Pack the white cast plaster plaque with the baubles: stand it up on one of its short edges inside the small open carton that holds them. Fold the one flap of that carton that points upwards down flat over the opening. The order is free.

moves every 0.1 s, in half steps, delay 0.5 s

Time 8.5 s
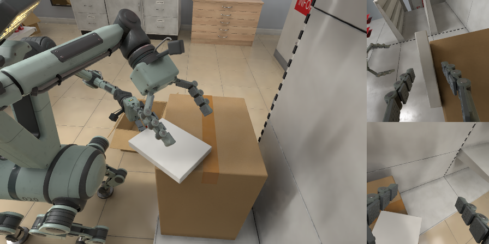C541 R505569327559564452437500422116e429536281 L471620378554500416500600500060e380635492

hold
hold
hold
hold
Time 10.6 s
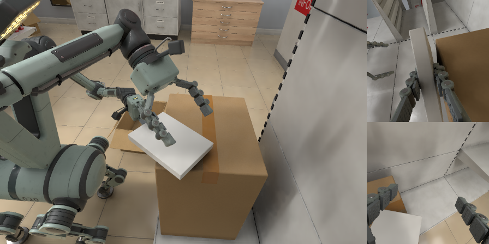C541 R505570327559564452437500422116e429536281 L476613372555503416497600502024e387644479

L473466578520522485500e495404590
L471464587524524484500e478420569
L466468593525526481500e468438549
L463476595525528481500e466450538
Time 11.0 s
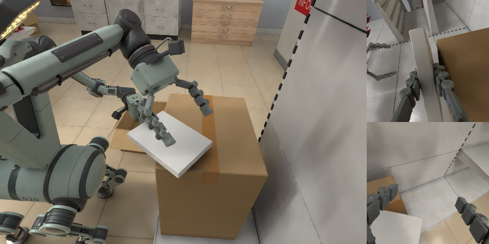C541 R505570327559564452437500422116e429536281 L475612374553501415500600502024e387641483

L465484596526528483500e473456528
L467490595526528483500
L468496597523530482500
L465502596524530484500
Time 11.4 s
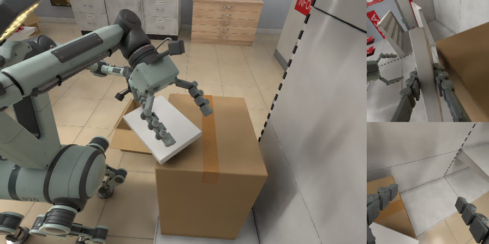C541 R505570327559564452437500422116e429536281 L469606389536514408509598518024e388621503

L466508598524530486500
L465514600526530485500
L466522602526530485500
L466528602524532486500
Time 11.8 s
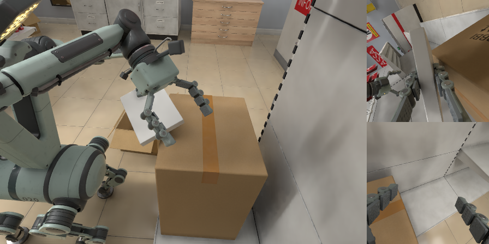C541 R505570327559564452437500422116e429536281 L461603411517533407525590536024e382609511

L466532602525532488500
L465534600525532488500
L463534601525532488500e484486504
L463536606525530488500e479476506
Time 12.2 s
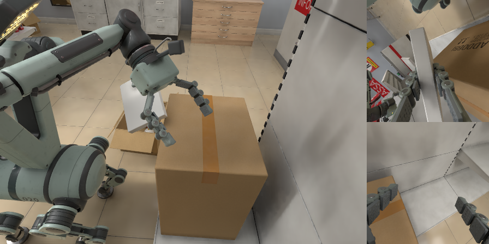C541 R505570327559564452437500422116e429536281 L454605432500552414544577546024e379600515

L460536604527530487500e474478506
L459536603528532489500e474486504
L459534603526532490500e476504499
L459532603526532490500e469508497
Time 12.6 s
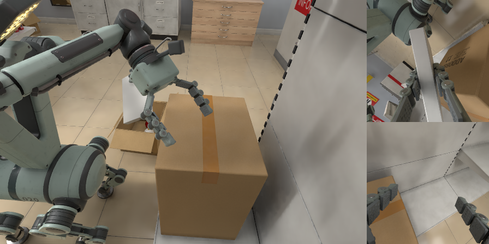C541 R505570327559564452437500422116e429536281 L446612454487570430563560549024e376595516

L458532603528530489500e459494499
L456532606529530491500e452486500
L458530605527532491500e453500495
L462530604529532491500e453512491
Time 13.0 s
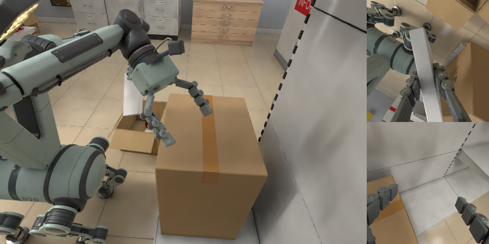C541 R505570327559564452437500422116e429536281 L438620476481586452579542544024e369592518

L462530604529530491500e454522486
L461530606529530491500
L462530608529530491500
L464530607529528491500
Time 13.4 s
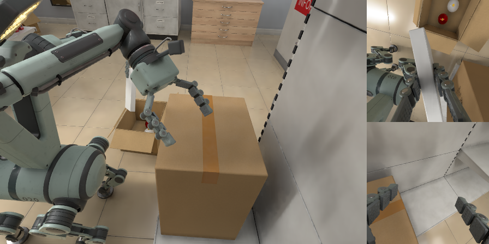C541 R505569327559564452437500422116e429536281 L430628498482596478592524531024e359593517

L465534596527526491500
L468542582523522493500
L475556560516514496500e468528474
L482572535508508499500e484536476
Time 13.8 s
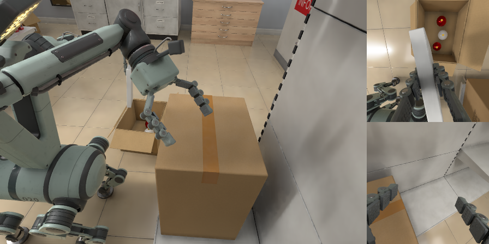C541 R505570327559564452437500422116e429536281 L423636520489599504599510511024e348598514

L490576517504504500500e494548474
L490572506e500542478
L492554501e502520488
L494534500e502508495
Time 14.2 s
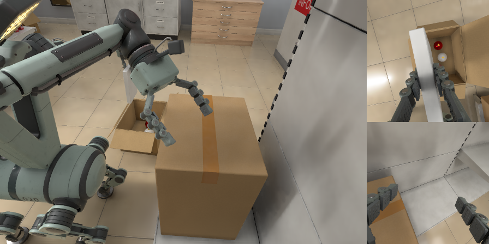C541 R505569327559564452437500422116e429536281 L417645540501597525600501492024e335603508

L496512501e502502499
L496500500e503500501
Le503498501
L498492501503500501500
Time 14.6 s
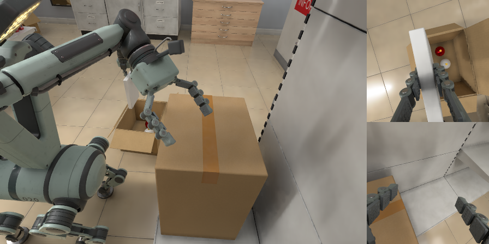C541 R505569327559564452437500422116e429536281 L415662545504596529599500487024e332613502

hold
hold
L499498498
L501506497
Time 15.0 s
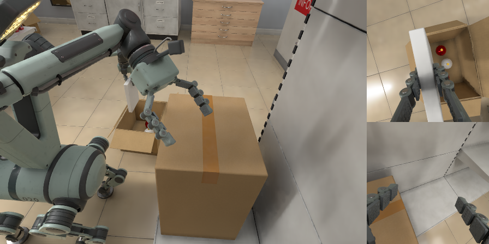C541 R505570327559564452437500422116e429536281 L415668545503596529599501487024e332614501

L503522497
L506540498498500501500
L501558497
L502568499498500501500
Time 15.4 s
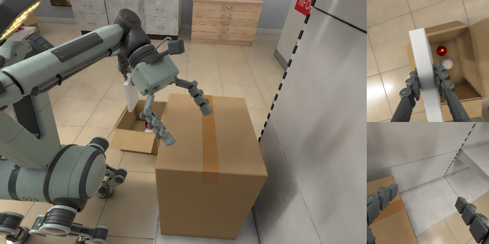C541 R505569327559564452437500422116e429536281 L415668545502595530599501487024e332614501

L499572498
L499574496
L498574494
L498574494e513530484
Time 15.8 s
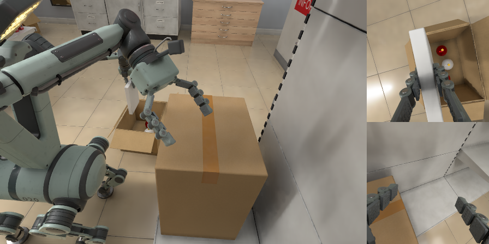C541 R505569327559564452437500422116e429536281 L415675545502596529599502488024e333615501

L499576496
L502576499
L502576499
L501572502
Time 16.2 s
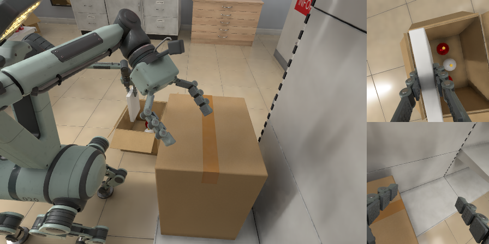C541 R505569327559564452437500422116e429536281 L415692545502596529599502488024e335619499

L498564501
L498554501
L499542498
L502532499
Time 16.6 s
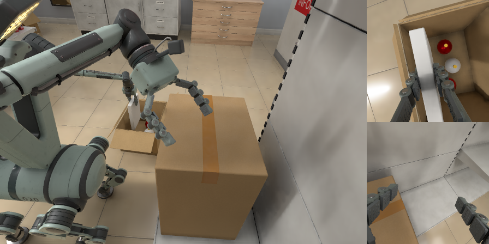C541 R505569327559564452437500422116e429536281 L415711544502596529599502488024e339626496

L502522499e514518488
L501514497e511514489
L499506498e506506498
L500502500
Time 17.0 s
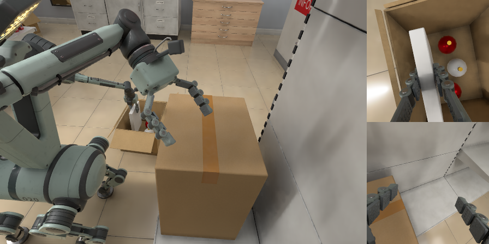C541 R505569327559564452437500422116e429536281 L415727545502596529599502488024e345632493

hold
hold
L500494500500500500500
hold
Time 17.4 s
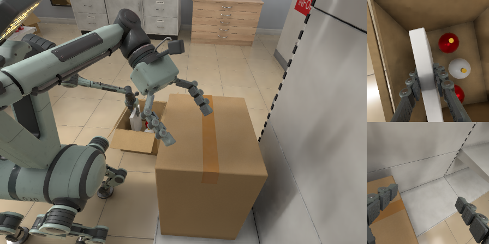C541 R505569327559564452437500422116e429536281 L415734545501596528599502488024e348635491

hold
hold
L500494500
hold
hold
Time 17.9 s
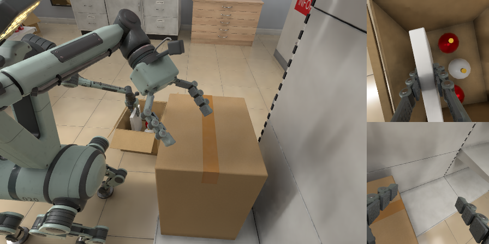C541 R505570327559564452437500422116e429536281 L415734545502596528599502487024e349635491

hold
L500498500500500500515
L500498500500500500513
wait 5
L499502498
hold
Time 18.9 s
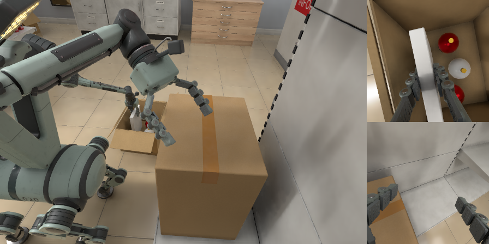C541 R505569327559564452437500422116e429536281 L415734545502596528599502487025e349635491

L500486500
L500464500
L501446502502500499500
L500438500
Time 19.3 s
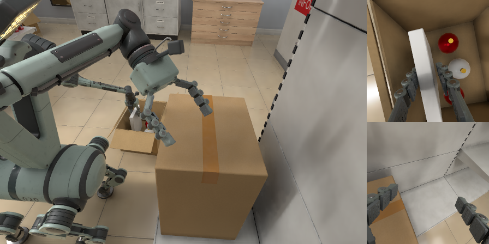C541 R505569327559564452437500422116e429536281 L415734545502596528599502487037e349635491

L510430498
L525426497498498501463e496480517
L537424491
L549418487
